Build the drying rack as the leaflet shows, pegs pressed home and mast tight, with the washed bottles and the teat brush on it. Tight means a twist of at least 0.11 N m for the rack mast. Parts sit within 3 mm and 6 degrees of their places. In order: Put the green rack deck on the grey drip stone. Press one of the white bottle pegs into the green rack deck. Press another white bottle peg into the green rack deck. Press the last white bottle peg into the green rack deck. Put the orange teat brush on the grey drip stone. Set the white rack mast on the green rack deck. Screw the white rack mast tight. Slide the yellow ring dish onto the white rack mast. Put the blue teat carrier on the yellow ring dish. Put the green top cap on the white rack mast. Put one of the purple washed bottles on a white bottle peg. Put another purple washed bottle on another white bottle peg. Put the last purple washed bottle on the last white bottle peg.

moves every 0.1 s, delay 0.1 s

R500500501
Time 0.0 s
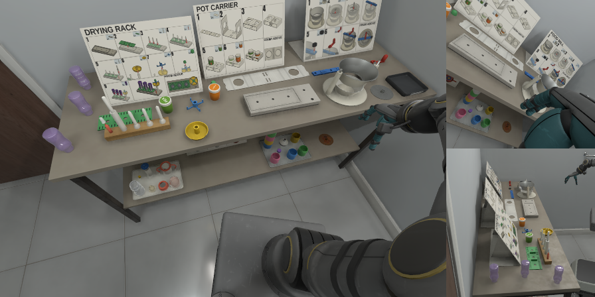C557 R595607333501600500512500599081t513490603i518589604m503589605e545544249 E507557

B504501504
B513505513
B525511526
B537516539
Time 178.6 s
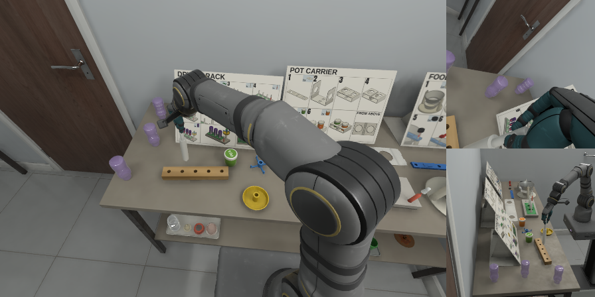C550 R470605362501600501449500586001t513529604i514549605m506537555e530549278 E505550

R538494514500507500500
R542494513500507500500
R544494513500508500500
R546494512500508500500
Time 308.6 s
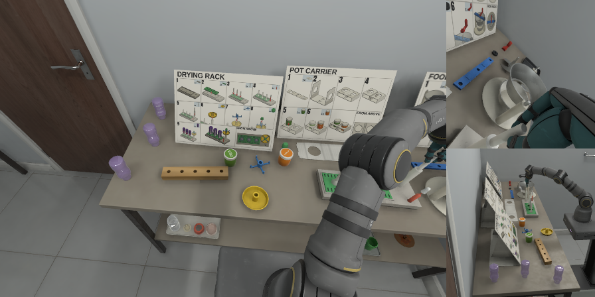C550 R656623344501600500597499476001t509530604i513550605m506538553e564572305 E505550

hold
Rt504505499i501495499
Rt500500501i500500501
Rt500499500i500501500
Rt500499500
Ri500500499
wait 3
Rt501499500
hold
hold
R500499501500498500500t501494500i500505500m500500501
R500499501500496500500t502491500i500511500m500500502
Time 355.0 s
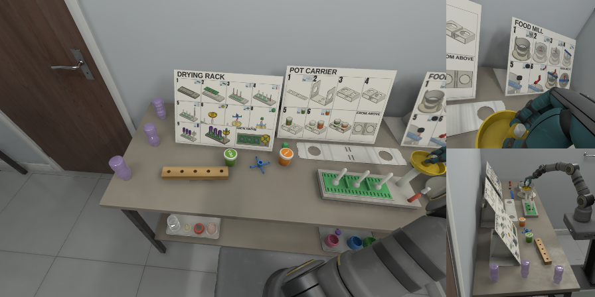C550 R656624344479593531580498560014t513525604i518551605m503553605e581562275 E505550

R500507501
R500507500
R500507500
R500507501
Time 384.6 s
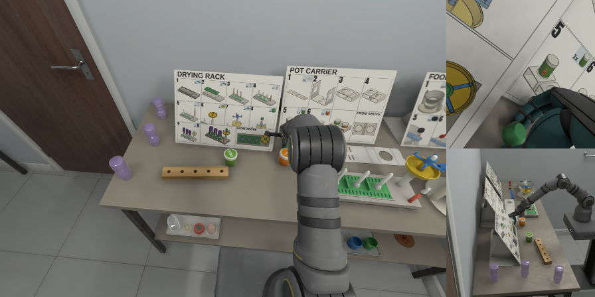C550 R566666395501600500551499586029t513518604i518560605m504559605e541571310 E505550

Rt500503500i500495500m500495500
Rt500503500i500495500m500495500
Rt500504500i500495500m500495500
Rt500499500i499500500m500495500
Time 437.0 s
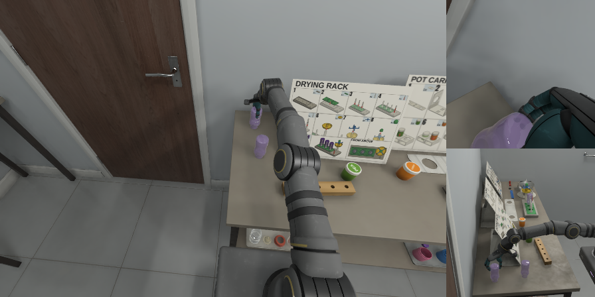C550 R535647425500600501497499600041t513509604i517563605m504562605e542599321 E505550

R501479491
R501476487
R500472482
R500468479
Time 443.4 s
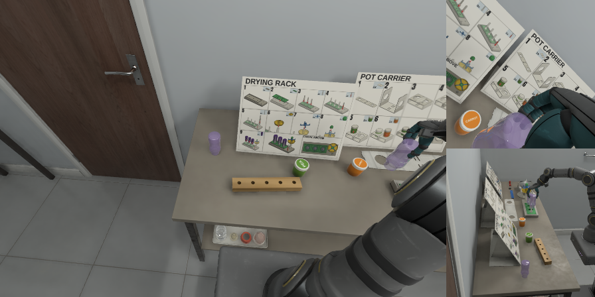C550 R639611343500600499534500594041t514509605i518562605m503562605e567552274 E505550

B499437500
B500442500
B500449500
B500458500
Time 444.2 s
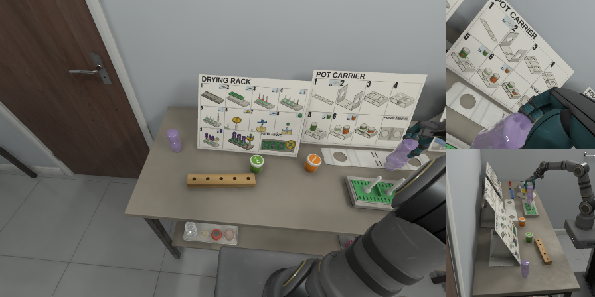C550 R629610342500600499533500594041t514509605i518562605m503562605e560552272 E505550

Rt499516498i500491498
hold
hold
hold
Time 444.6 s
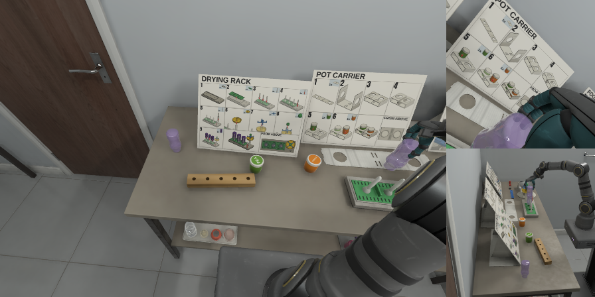C550 R628610342501600499533500594041t512509604i518562605m503562605e560552272 E505550

hold
R502500499500499500500t502515498
R505500498
R509501496500497500500
R512501494500496500500
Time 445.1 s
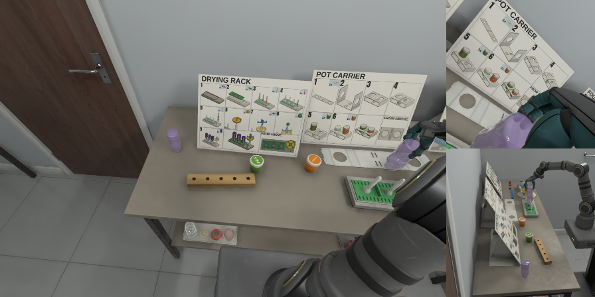C550 R630610341501600499532500595041t513509604i518562605m503562605e561552272 E505550

R515501491500495500500
R519502489501494500500
R522506487500493500500
R523511487501492500500
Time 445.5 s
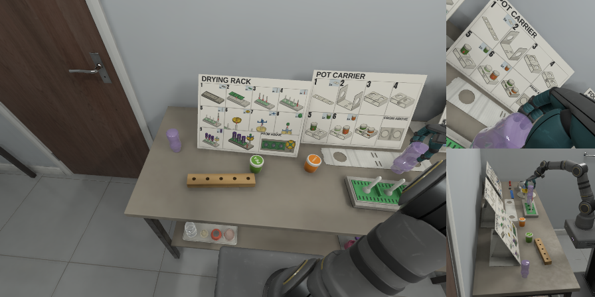C550 R635611338501600500527500596041t513509604i518562605m503562605e566554272 E505550

R518518490
R511524494500497500500
R505527498
R502526500
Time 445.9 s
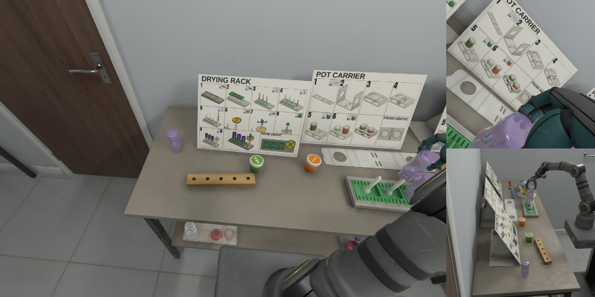C550 R640618335500600500520500598041t513509604i518562605m503562605e571557273 E505550

R501523500
R500519500
R500514500
R500510501
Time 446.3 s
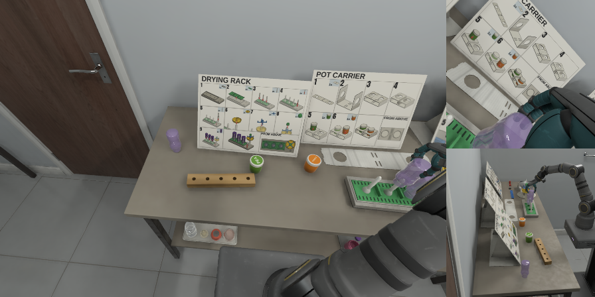C550 R641625334501600500520500598041t513509604i518562605m503562605e572558274 E505550

R500506501
hold
hold
hold
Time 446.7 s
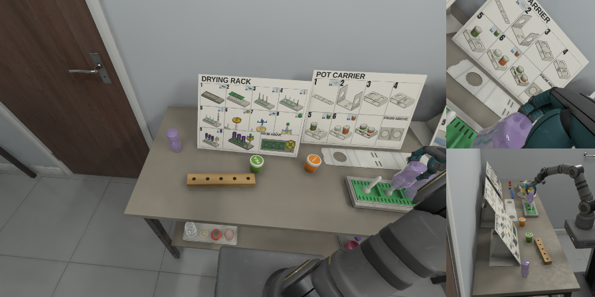C550 R641627334500600500521500598041t513509604i518562605m503562605e573558274 E505550

R500504500
R501509500
R502516500
R501519500
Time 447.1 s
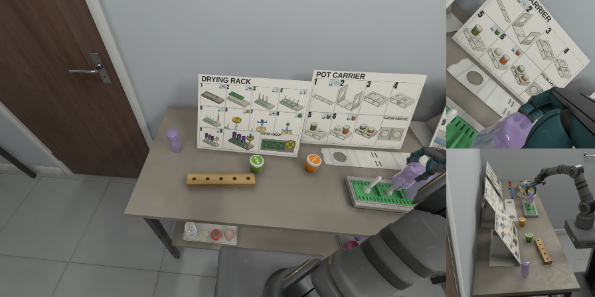C550 R641631334500600500520500598041t513509604i518562605m503562605e573559274 E505550

R501520500
R500517500
R500512500
R500508500
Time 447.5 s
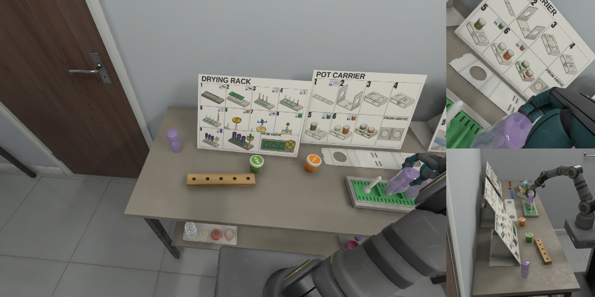C550 R641636334501600500520500598041t513509604i518562605m503562605e575560275 E505550

hold
R499502501
hold
hold
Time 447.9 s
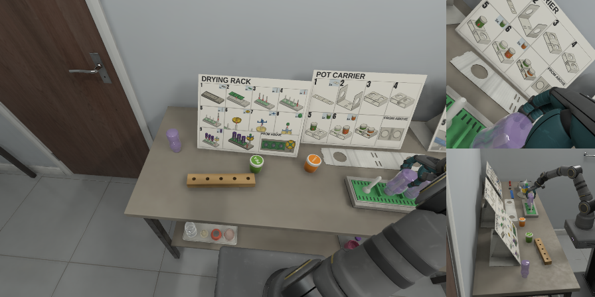C550 R641637334500600500520500598041t513509604i518562605m503562605e575560275 E505550

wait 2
R500501500
R500503500
R500504501
R500504501
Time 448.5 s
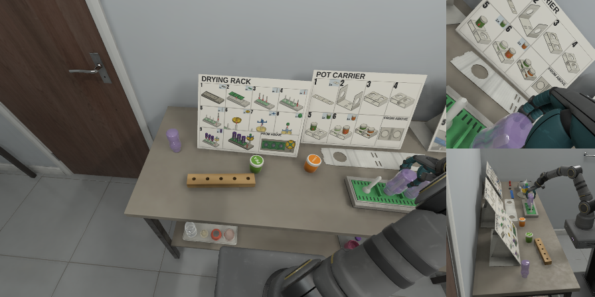C550 R641638334500600500521500598041t513509604i518562605m503562605e576561275 E505550

R500504501
R500504500
R500504500
R500503500
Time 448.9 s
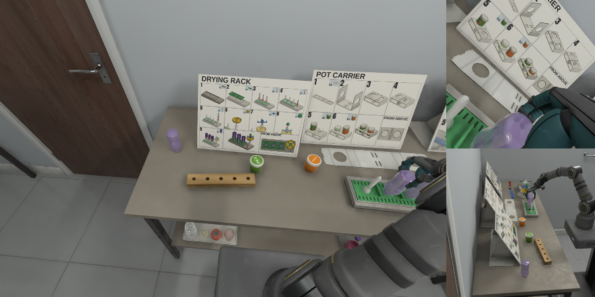C550 R641639334501600500520500598041t513509604i518562605m503562605e576561275 E505550

R500503501
R500503501
R500503501
hold
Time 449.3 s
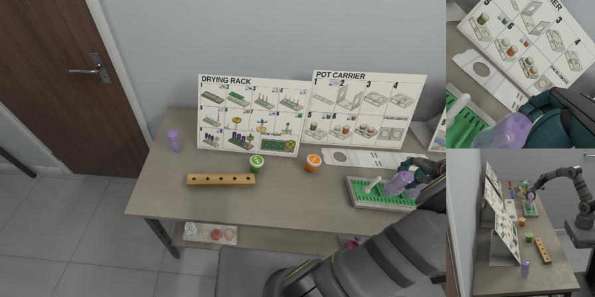C550 R641640335501600500520500598041t513509604i518562605m503562605e576561275 E505550

R500500500
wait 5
Rt501509500i499495499m500497499
Rt500501500i500499500m500499500
Rt500499500i500501500m500501500
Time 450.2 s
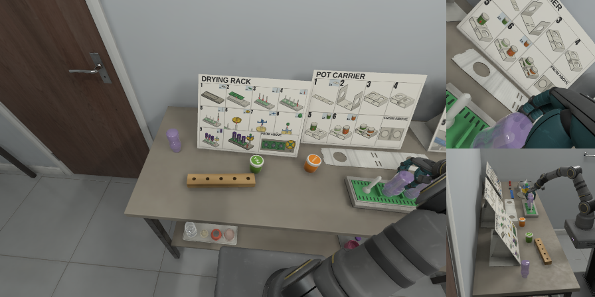C550 R641640334501600500520500598041t513508604i518563605m503562605e576561275 E505550

Rt500499500i500502500m500502500
Rt500498500i500502500m500503500
Rt500498500i500503500m500503500
Rt500494500i500509500m500511500
Rt500489500i500514500m500515500
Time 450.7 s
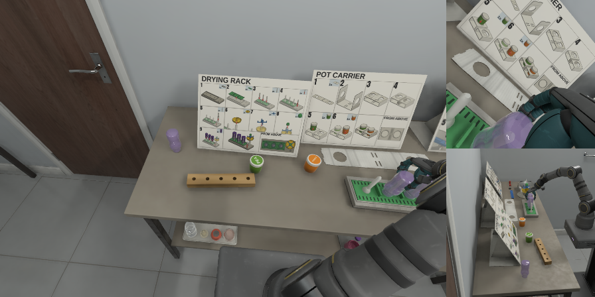C550 R641640334500600500520500598055t513503605i518570605m503571606e576561275 E505550

Rt499492500
Rt499498500i499507500
hold
hold
hold
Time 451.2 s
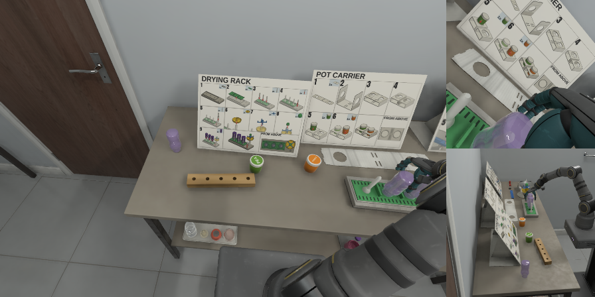C550 R641640334500600500520500598069t512498605i517580605m503580605e576561275 E505550

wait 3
R500494501
R500488501
R500478501
R498471501
R491466503500499500500
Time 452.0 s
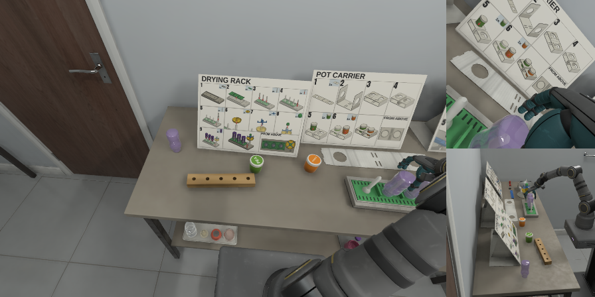C550 R641635335501600500520500598069t512498605i517580605m503580605e574560275 E505550

R481465506
R466472511500498500500
R454483516500497500500
R447492518500497500500
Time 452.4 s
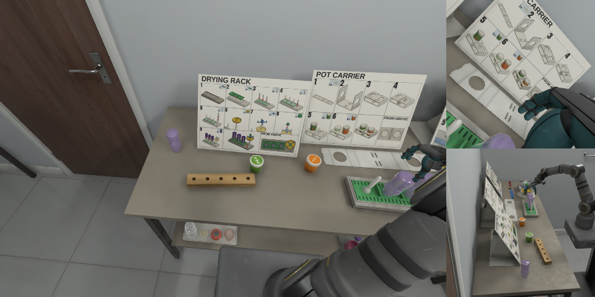C550 R631624338501600500519499598069t512498605i517580605m503580605e566555273 E505550

R444496519500497500500
R444497520500497500500
R444497521500496500500
R445497520500496501500
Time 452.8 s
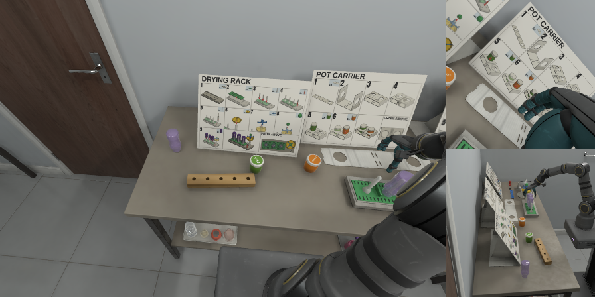C550 R612623344501600501515499599069t512498605i517580605m503580605e556550269 E505550

R445497519500496501500
R444497518500497501500
R444497518500497500500
R444497518500497500500
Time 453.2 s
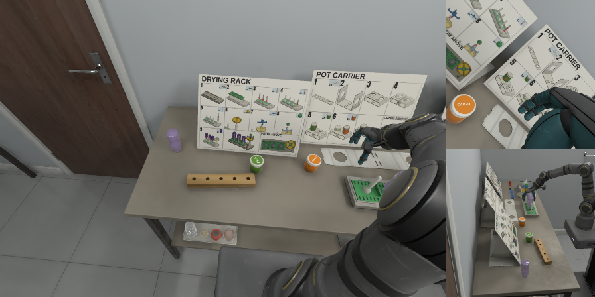C550 R596622350501600501511499599069t512498605i517580605m503580605e549548266 E505550

R444498517500496500500
R444499515500495500500
R443500513500493500500
R443501511500492500500
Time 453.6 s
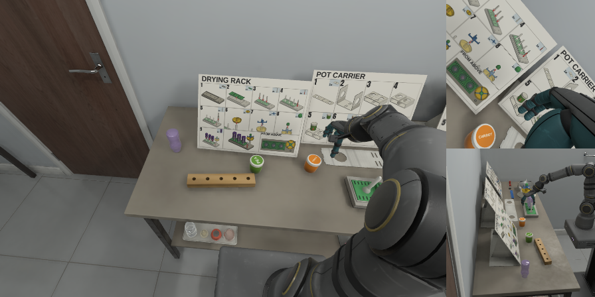C550 R574622356501600501506499600069t512498605i517580605m503580605e544547263 E505550

R442502510500491501500
R442503509500492501500
R442504509500492501500
R443504510500492500500
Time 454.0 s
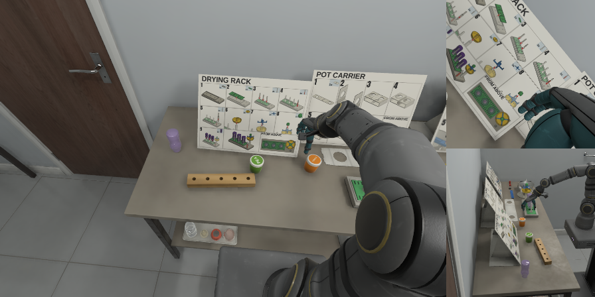C550 R554623359501600501496499600069t512498605i517580605m503580605e542547262 E505550

R443503511500491500500
R443503511500491500500
R442503510500491500500
R442503509500492501500
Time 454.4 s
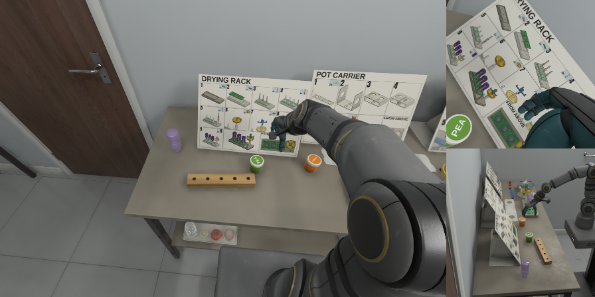C550 R537624362501600501487499599069t512498605i517580605m503580605e541547265 E505550

R442503509500492501500
R442504509500491501500
R443503509500491500500
R443503511500491500500
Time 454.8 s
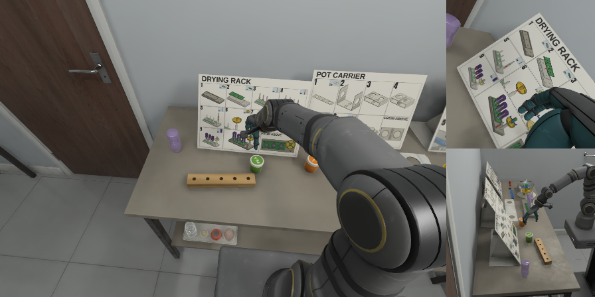C550 R514625365501600501475500597069t512498605i517580605m503580605e540549270 E505550

R443504512500491500500
R444505514500492500500
R445506516500492501500
R446506518501492501500
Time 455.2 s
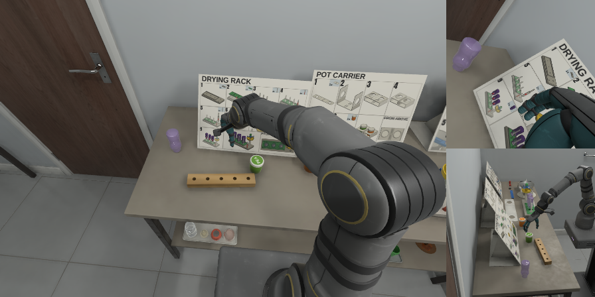C550 R497626368502600500467500594069t512498605i517580605m503580605e538552280 E505550

R446507519501492501500
R446507519501492500500
R446507519500491500500
R446507520500491500500
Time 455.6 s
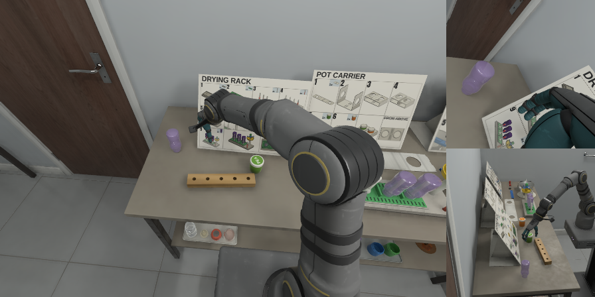C550 R476629375501600500457500590069t512498605i517580605m503580605e531559292 E505550

R446508520500492501500
R449511520501492501500
R453513519501493501500
R462516518501494501500
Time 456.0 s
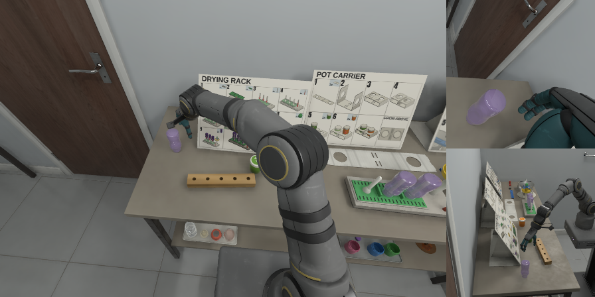C550 R458633382501600500448500586069t512498605i517580605m503580605e522570302 E505550

R469516516501496501500
R479514512
R485511509501498500500
hold
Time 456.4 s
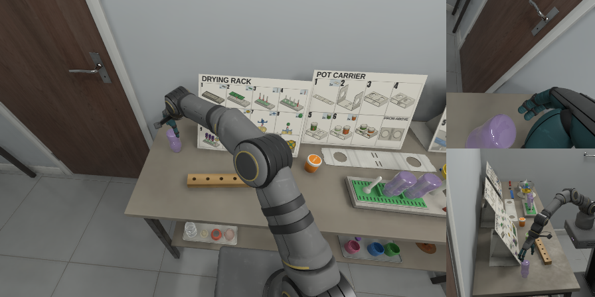C550 R449638386501600501445500584069t512498605i517580605m503580605e515581307 E505550

hold
hold
R501499500
hold
hold
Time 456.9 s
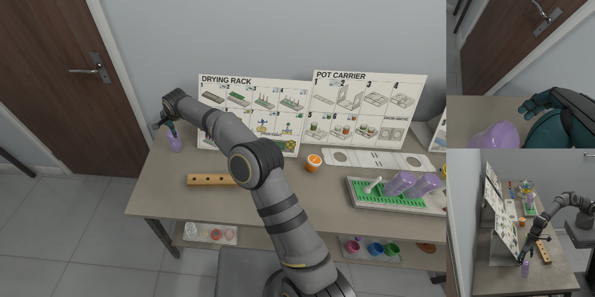C550 R448639387501600501445500583069t512498605i517580605m503580605e514583307 E505550

hold
hold
R502499499
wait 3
R502501500
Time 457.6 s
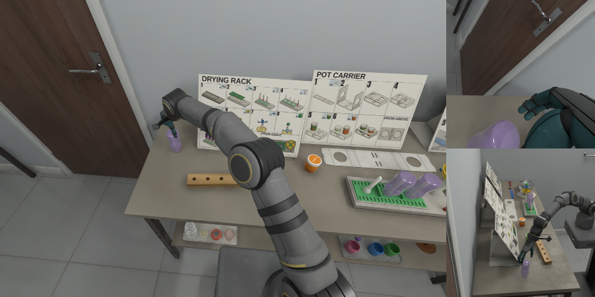C550 R448639387501600501445499583069t512498605i517580605m503580605e515582307 E505550

R502503501
R502506501
R501509501
R501512501499501501500
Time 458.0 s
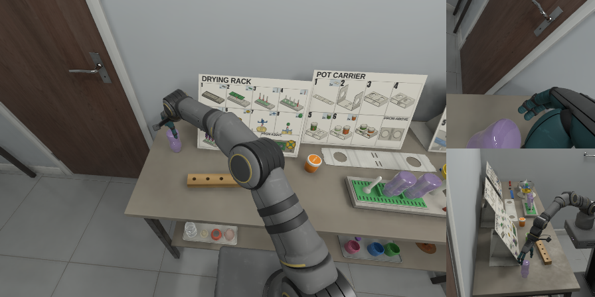C550 R448640387501600501445499583069t512498605i517580605m503580605e515583308 E505550

R501514501
R501514502
R501512502
R501509501
